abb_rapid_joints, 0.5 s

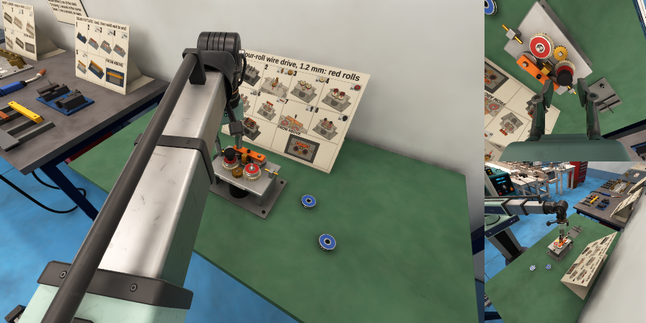R joints -22 99 119 119 0 -99 152, 688 259 160, 0 0 -100, -77 64 0, 43. Torso joints 650. Base. Camera 343 -3 546, 58 37 -72, 52 -85 -2
MoveAbsJ [-22.1,98.8,119.0,119.0,0.0,-99.0,151.8], vmax, fine, tool0;
g_MoveTo 43.1;
Set_torso [649.9];
Set_base [0.0,0.0,0.0];

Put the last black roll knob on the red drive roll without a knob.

MoveAbsJ [-27.0,96.0,154.2,154.2,-0.2,-96.2,117.6], vmax, fine, tool0;
